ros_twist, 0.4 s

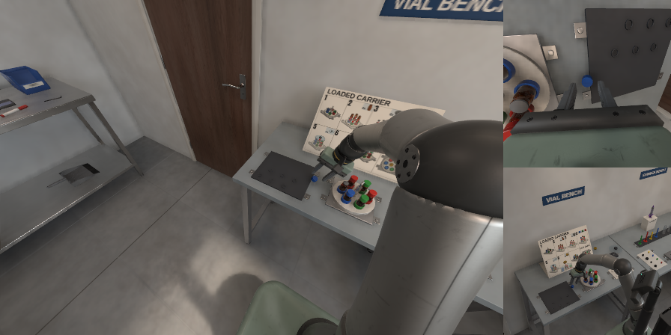R 527 179 46, 3 32 -95, 1 95 32, 40. Base. Camera 2 191 557, 60 35 -72, 50 -86 0

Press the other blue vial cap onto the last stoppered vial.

twist: {linear: {x: 0.002, y: 0.018, z: -0.050}, angular: {x: -0.01, y: 0.06, z: 0.00}}
gripper: {position: 0.033}
cmd_vel: {linear: {x: 0.000, y: 0.000}, angular: {z: 0.000}}
